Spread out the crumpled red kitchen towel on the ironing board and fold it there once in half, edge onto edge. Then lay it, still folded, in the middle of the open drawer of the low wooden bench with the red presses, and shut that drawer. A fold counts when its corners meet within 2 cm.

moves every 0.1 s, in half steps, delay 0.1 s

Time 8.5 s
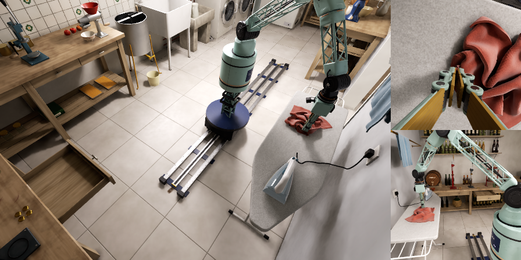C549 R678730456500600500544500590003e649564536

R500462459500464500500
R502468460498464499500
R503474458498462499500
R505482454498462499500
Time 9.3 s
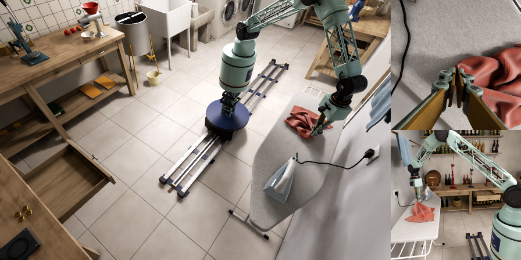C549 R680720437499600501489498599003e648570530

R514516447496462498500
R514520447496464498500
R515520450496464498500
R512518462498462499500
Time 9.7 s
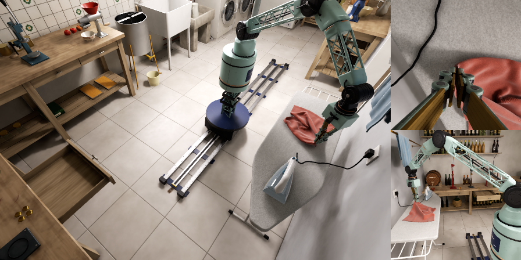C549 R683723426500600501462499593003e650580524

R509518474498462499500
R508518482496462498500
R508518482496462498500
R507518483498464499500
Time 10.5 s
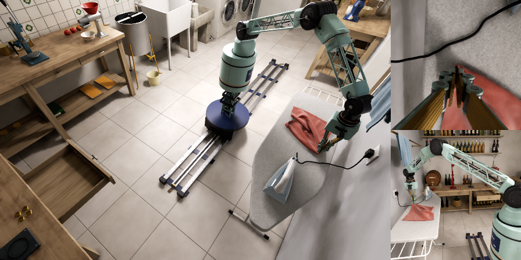C549 R686731417500600500420500560003e652593516

R505528478
R504520486
hold
R500500500
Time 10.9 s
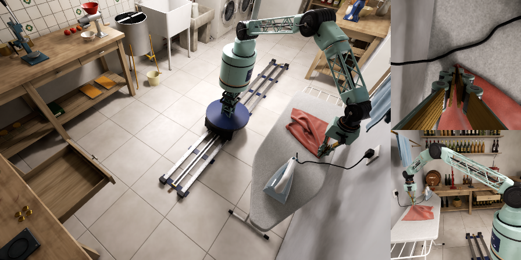C549 R687736413500600501417500556003e653599513

hold
hold
hold
R500500500500498500500
R500502500
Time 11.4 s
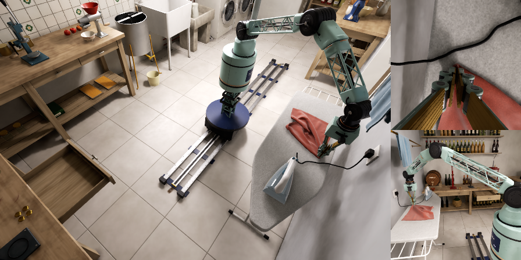C549 R687736413500600500417500556003e653598514

hold
hold
hold
R501500498500500500516
hold
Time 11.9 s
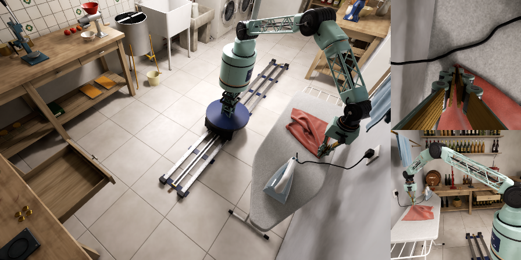C549 R687736413500600500417500555003e653599514

hold
hold
R500500500500500500523
hold
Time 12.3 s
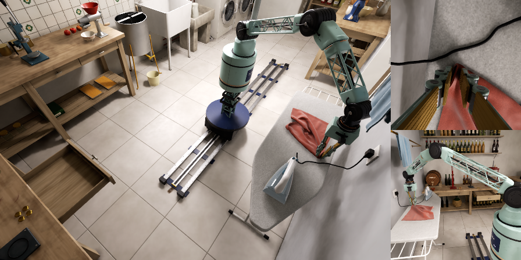C549 R687736413500600500417500555019e653599513

R500498500
hold
R500492500500500500512
R499462502
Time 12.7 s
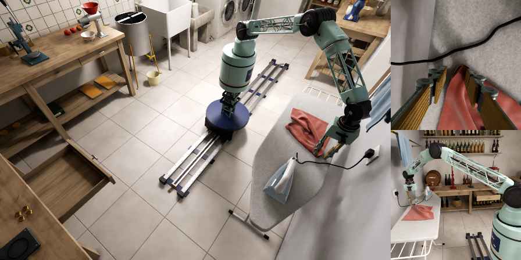C549 R687736413500600500417500555042e653599514

R498428506500502500514
R495418517500512500500
R493436527502522501513
R490456537502532501500
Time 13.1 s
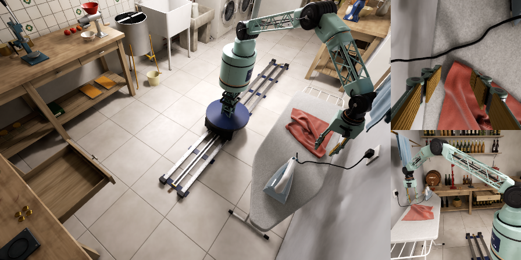C549 R687724415500600499419501558065e652591517

R488464543502536501512
R488468547502538501500
R489468545502538501511
R488468547504536502500
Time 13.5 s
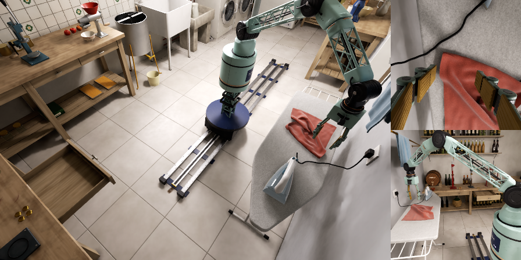C549 R685716422500600499433501574086e650579525

R486468546504536500512
R489470545503538499500
R488468547502538501512
R488466547504536502500
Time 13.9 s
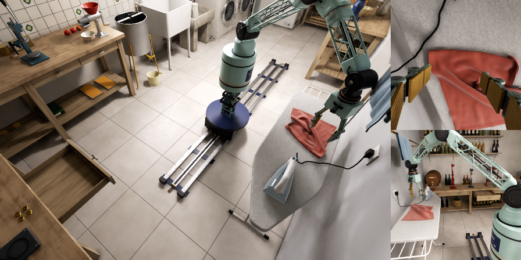C549 R682709433501600499460502592106e648568532

R486468546504536502512
R486470546504536502500
R488468547504536502512
R489468545504536500500
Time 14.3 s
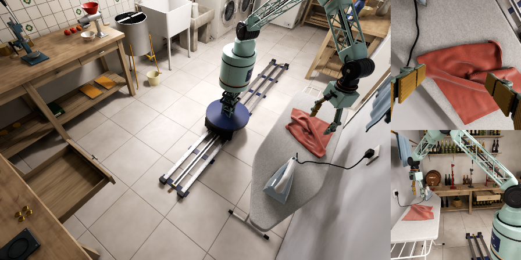C549 R679702443500600499486501599127e645558540

R489470545504536500512
R489468545502536501500
R488468547502536501512
R488468547504536502500
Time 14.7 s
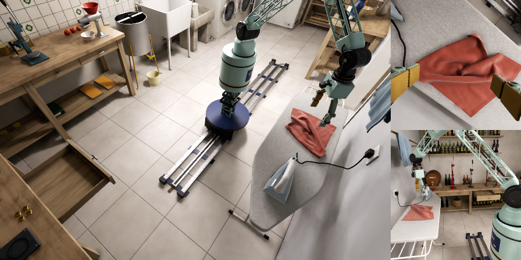C549 R677696452501600499510501599148e643549549

R489470545504536502512
R489470545504536502500
R488468547503536499510
R489472541503534499500
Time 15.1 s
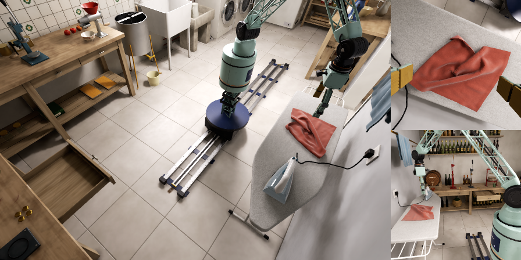C549 R674689463500600499541501591168e640541558

R491476535504528502500
R495484522504516502500
hold
hold
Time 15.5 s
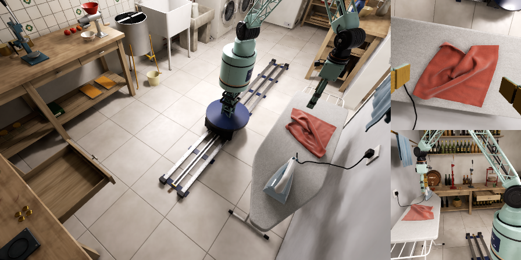C549 R673684470500600499558501582176e638536565

hold
R508514506502488501500
R519528511500476500500
R529538515500468500500
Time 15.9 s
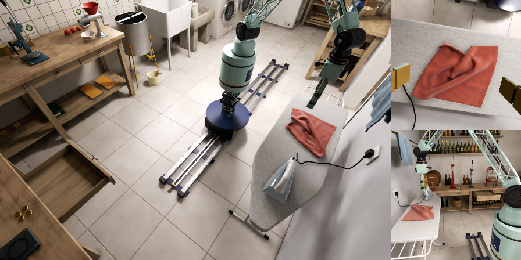C549 R673684471500600500556500583176e639536564

R528538516500464500500
R528540516500462500500
R530540517500462500500
R530540517500464500500
